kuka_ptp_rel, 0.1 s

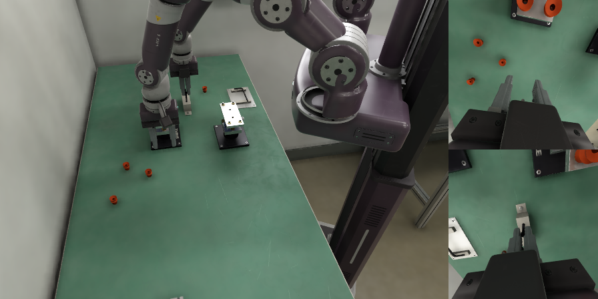R joints -11 63 15 65 0 36 -110, 548 -98 901, 0 0 -100, 86 51 0, 8. L joints 4 51 6 103 0 20 -64, 465 219 947, 0 0 -100, -86 -51 0, 40. Torso joints 830. Base. Camera 74 808 1554, 25 -69 -68, -94 -34 -1

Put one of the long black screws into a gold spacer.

R: PTP_REL {A1 -0.06, A2 -2.15, A3 -0.01, A4 1.35, A5 -0.01, A6 0.76, A7 -0.43}
R: GRIP(0.0)
